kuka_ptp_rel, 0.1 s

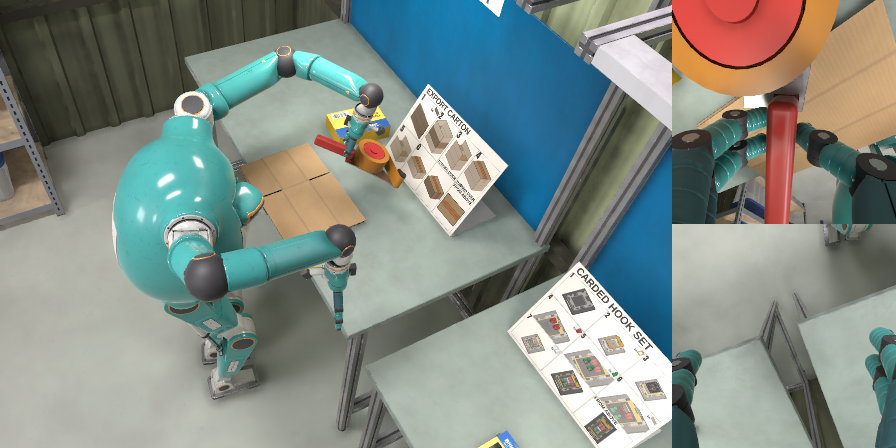R joints 1 134 10 112 -48 76 113, 338 -375 266, 0 0 -100, 0 100 0, 126, tips 0 -75 146, 12 74 147, -12 74 147. L joints 97 54 -74 81 -75 104 -60, 481 203 191, -21 7 -97, -32 -95 0, 15, tips 0 15 145, 12 -17 147, -12 -17 146. Torso joints 485. Base. Camera 135 -1160 1571, 15 61 -78, 98 -16 6

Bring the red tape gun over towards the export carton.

R: PTP_REL {A1 -0.04, A2 -0.02, A3 -0.01, A4 -0.04, A5 -0.01, A6 0.00, A7 -0.05}
L: PTP_REL {A1 0.01, A2 -0.06, A3 -0.01, A4 -0.05, A5 -0.01, A6 0.01, A7 0.00}
L: GRIP(0.7)
SET_base({forward 2.6, left 7.5, turn_left 3.15})
